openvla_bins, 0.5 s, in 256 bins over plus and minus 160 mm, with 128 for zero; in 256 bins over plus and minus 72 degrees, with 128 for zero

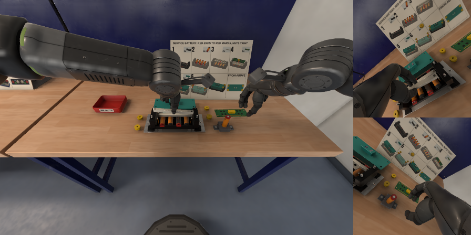R 257 -32 434, 0 70 71, 0 -71 70, 31, tips 15 23 124, 24 70 125, 6 70 125, -10 40 66, -21 39 60. L -10 -32 466, 0 70 71, 0 71 -70, 7, tips 14 -37 124, 24 -58 126, 6 -59 125, -10 -43 56, -22 -42 51. Base. Head 0 36. Camera 413, 0 -70 -71

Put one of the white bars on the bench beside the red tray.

104 125 134 128 128 128 61 129 135 127 128 125 128 128 123 127 128 128 128 128 128 128 70 123 132 128 127 127 0 128 128 128 128 128 128 128 128 128 128 128 128 128 128 128 128 128 128 128 128
